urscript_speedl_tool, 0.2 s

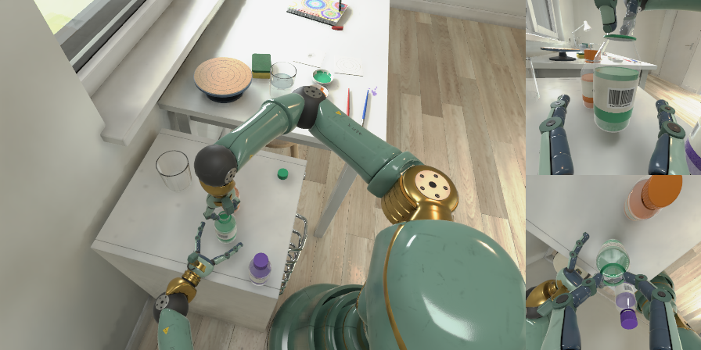R -57 559 272, 1 100 0, 85 -1 52, 18, tips 0 -15 96, 0 14 96. L -68 630 252, 49 -1 87, 87 -1 -49, 83, tips 0 49 96, 0 -49 97. Camera 701, 4 83 55, 100 -4 0

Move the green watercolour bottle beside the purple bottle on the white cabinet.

speedl(in_tool([-0.057, -0.119, 0.000, -0.01, 0.01, 0.18]), a=5) # right
rq_move(245) # right
set_thumb([0.000, 0.000, 0.000]) # right
set_index([0.000, 0.000, 0.000]) # right
speedl(in_tool([0.000, 0.000, 0.000, 0.00, 0.00, 0.00]), a=5) # left
rq_move(0) # left
set_thumb([0.000, 0.000, 0.000]) # left
set_index([0.000, 0.000, 0.000]) # left
